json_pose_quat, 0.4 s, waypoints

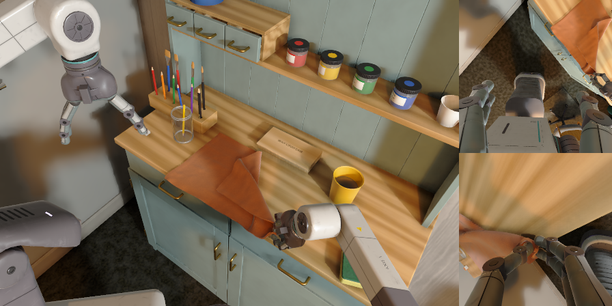R 432 -459 851, 44 17 -88, -89 -10 -45, 0, tips 0 -11 146, 12 6 146, -12 7 147. L 485 -71 1231, 0 0 -100, 0 -100 0, 126, tips 0 75 145, 12 -74 147, -12 -74 147. Camera -78 -240 1727, 68 -11 -72, -14 -99 2
{"right": {"position": [0.432, -0.459, 0.851], "rotation": [0.213, -0.733, 0.636, -0.112], "gripper": 0.000, "thumb": [0.000, -0.011, 0.146], "index": [0.012, 0.006, 0.146], "middle": [-0.012, 0.007, 0.147]}, "left": {"position": [0.485, -0.071, 1.231], "rotation": [0.001, -1.000, 0.000, 0.001], "gripper": 0.126, "thumb": [0.000, 0.075, 0.145], "index": [0.012, -0.074, 0.147], "middle": [-0.012, -0.074, 0.147]}}

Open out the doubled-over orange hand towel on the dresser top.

{"right": {"gripper": 0.024, "thumb": [0.000, -0.022, 0.146], "index": [0.012, 0.021, 0.147], "middle": [-0.012, 0.021, 0.147]}}
